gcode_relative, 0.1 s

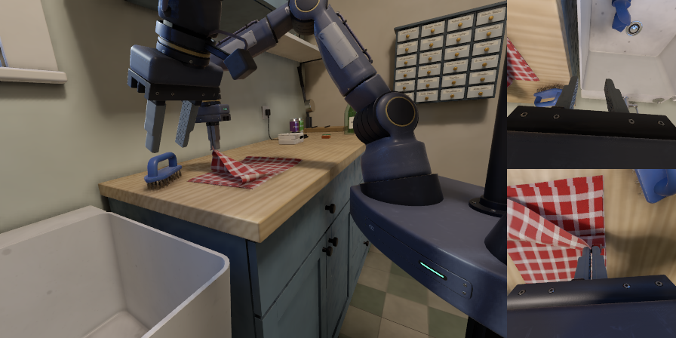R 474 -421 1010, 0 0 -100, 74 -68 0, 2. L 543 -56 1068, 35 -35 -87, 71 70 0, 41. Camera 473 313 1095, -15 -96 -23, -98 17 -8

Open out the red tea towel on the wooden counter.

T1 G91 G1 X-14.4 Y-16.6 Z5.6 A0.5 B-0.5 C0.0 S4.1
